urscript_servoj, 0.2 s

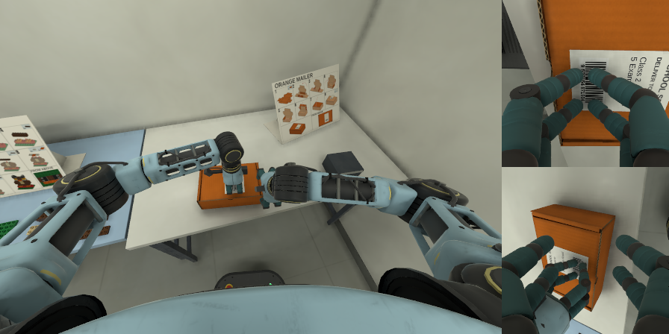R joints 50 41 -74 135 33 -93 -103, 393 -74 168, 46 11 -88, -88 -8 -47, 59, tips 19 -38 132, 19 37 131, -19 38 131, -19 -38 131. L joints 65 21 -84 91 66 -87 -109, 444 32 94, 0 0 -100, 100 2 0, 4, tips 19 10 131, 19 -10 131, -19 -10 131, -19 11 131. Torso joints 763. Base. Head -4 54. Camera 126 -6 654, 59 -4 -81, -7 -100 0
servoj([0.8720, 0.7184, -1.2915, 2.3648, 0.5805, -1.6252, -1.7933]) # right
rq_move(120) # right
set_thumb([0.019, -0.038, 0.132]) # right
set_index([0.019, 0.037, 0.131]) # right
set_middle([-0.019, 0.038, 0.131]) # right
set_ring([-0.019, -0.038, 0.131]) # right
servoj([1.1360, 0.3667, -1.4700, 1.5966, 1.1598, -1.5210, -1.8983]) # left
rq_move(246) # left
set_thumb([0.019, 0.010, 0.131]) # left
set_index([0.019, -0.010, 0.131]) # left
set_middle([-0.019, -0.010, 0.131]) # left
set_ring([-0.019, 0.011, 0.131]) # left
set_torso([0.763])
set_base([0.000, 0.000, 0.0000])
set_head([-0.0704, 0.9366])

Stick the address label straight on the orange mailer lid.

servoj([0.8722, 0.7182, -1.2913, 2.3616, 0.5813, -1.6231, -1.7950]) # right
rq_move(119) # right
set_index([0.019, 0.038, 0.131]) # right
servoj([1.1166, 0.3636, -1.4818, 1.5787, 1.1463, -1.5000, -1.9059]) # left
rq_move(247) # left
set_ring([-0.019, 0.010, 0.131]) # left
set_base([0.000, 0.000, 0.0002])
